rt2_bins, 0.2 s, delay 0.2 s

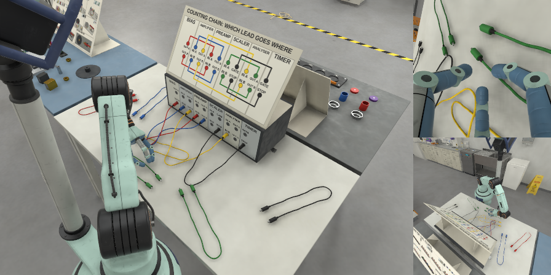R 251 298 44, -14 -81 -58, 10 57 -82, 30, tips 0 -23 147, 20 11 147, -20 12 147. Base. Camera -130 -355 925, 52 46 -72, 66 -75 0

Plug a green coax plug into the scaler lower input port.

0 127 114 123 141 126 139 236 128 131 127 125 126 126 131 126 126 128 128 128
